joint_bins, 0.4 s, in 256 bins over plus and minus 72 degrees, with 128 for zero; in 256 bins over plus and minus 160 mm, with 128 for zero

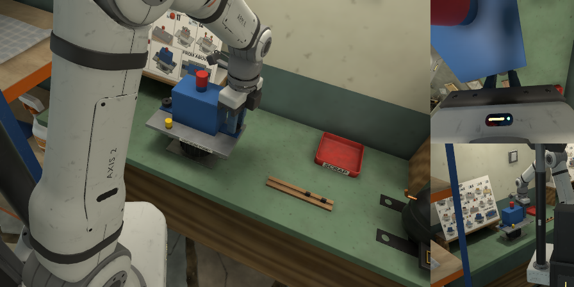R joints -53 16 113 0 50 94, 337 363 129, 0 0 -100, 66 75 0, 23. Torso joints 455. Base. Camera 206 -188 648, 11 68 -72, 99 -8 8

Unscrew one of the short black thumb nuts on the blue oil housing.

128 128 128 128 128 41 43 128 128 128 128
